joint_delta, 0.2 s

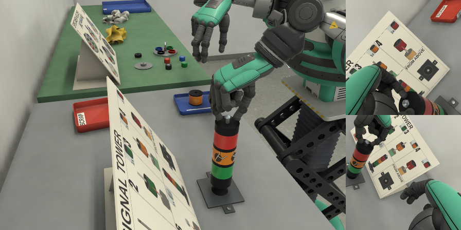R joints 103 25 -69 114 -104 85 -130, 406 70 267, 0 0 -100, 78 63 0, 75, tips 15 2 125, 24 92 126, 6 92 125, -10 40 66, -21 39 59. L joints 143 90 -116 128 85 -73 29, 432 299 217, 0 1 -100, -98 20 1, 10, tips 16 -30 124, 15 -65 125, 7 -45 67, -10 -42 59, -21 -39 54. Torso joints 244. Base. Camera 614 761 518, -12 -84 -53, -99 15 -1

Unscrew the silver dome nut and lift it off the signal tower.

R500500500500500500500501t500500500i500500500m500500500r500500499l500500500 L472500513413692542134499t500501500i500500500m499503505r500501504l501500501 B500500500
